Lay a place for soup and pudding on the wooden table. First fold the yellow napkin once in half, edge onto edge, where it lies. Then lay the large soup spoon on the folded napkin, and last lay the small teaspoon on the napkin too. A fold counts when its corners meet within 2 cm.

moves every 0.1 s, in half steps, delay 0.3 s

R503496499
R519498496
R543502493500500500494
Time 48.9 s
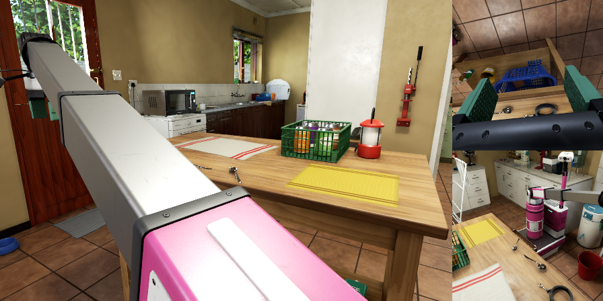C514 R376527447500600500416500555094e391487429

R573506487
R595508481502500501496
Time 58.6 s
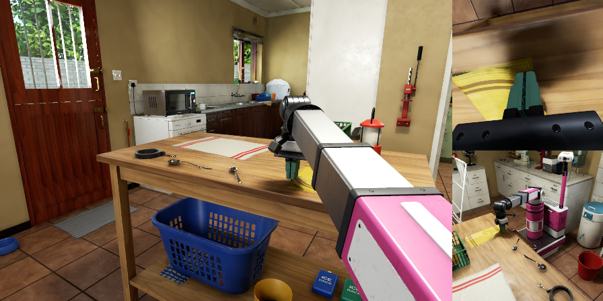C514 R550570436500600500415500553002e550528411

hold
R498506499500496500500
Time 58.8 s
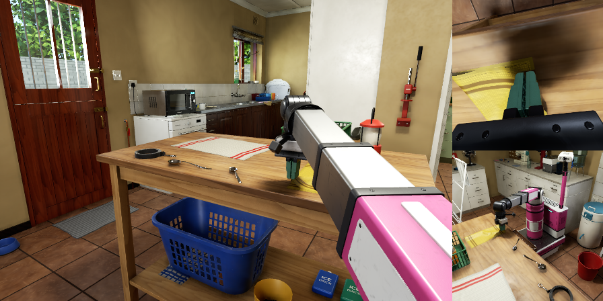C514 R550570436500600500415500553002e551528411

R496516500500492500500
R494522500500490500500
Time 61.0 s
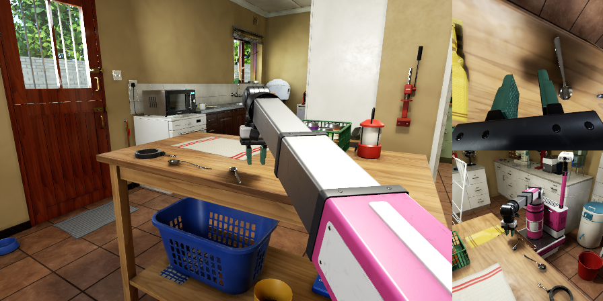C514 R523563453500600499400500493030e529522428

R413494559500444500500
R415494560502444501503
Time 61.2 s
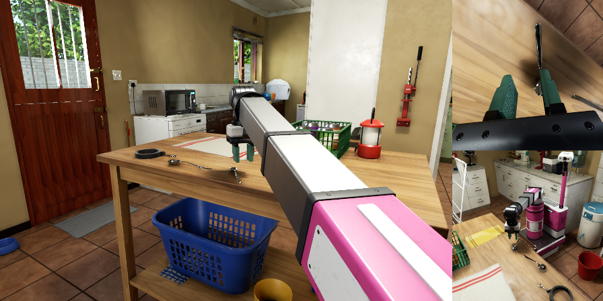C514 R514563460500600500404500473034e520521434

R413494561502444501500
R414494562500444500503
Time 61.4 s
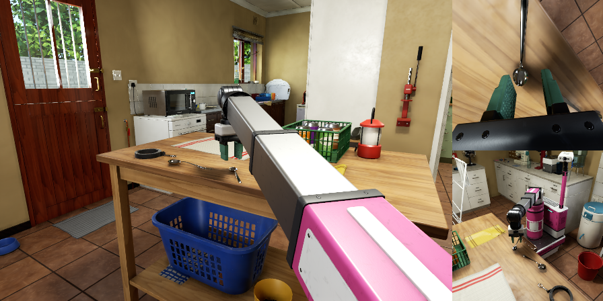C514 R504563466500600499411500455038e512521441

R413494559499444502500
R419494555499448502500
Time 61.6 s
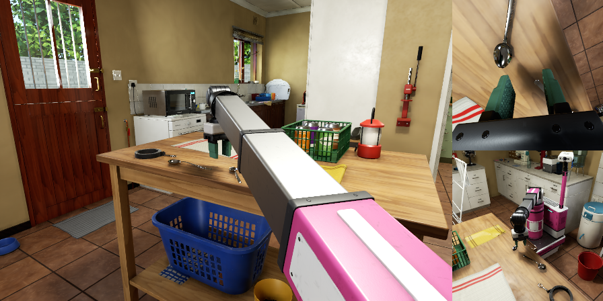C514 R495563472500600500422500438041e504520447

R434494545502456501500
R450496535502468501500
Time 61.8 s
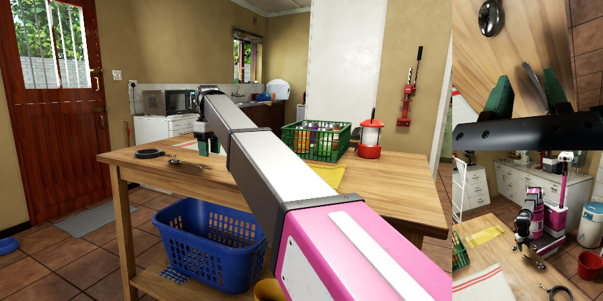C514 R486562479501600500436500423044e495520454

R476498519500482500500
R492498505500494500503
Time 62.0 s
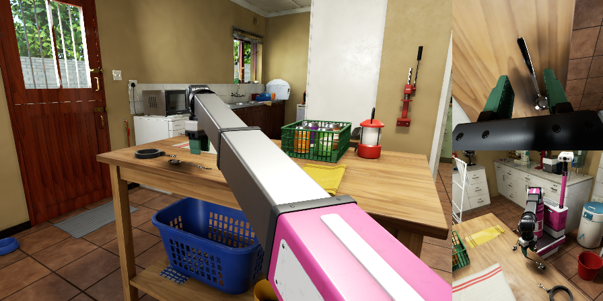C514 R478562484500600500451500413044e487519460

hold
R503496499
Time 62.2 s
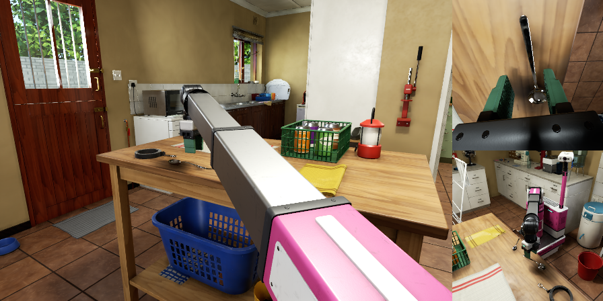C514 R473562488500600500460500408044e482519464

hold
hold
